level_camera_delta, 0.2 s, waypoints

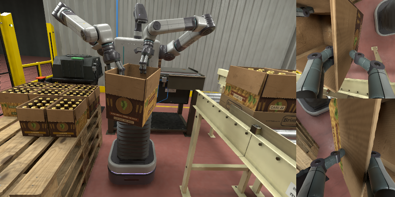R -150 170 781, 33 94 -5, 90 -33 -29, 1, tips 0 -9 144, 12 9 146, -12 9 146. L -14 139 874, -10 94 -32, 27 33 90, 16, tips 0 17 145, 12 -15 147, -12 -16 147. Camera 1289, 2 33 94, 100 -7 0

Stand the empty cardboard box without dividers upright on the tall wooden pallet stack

R493502501500500499499t500520489i500484492m500484492 L500460500500500500531t500518500i500482500m500482500
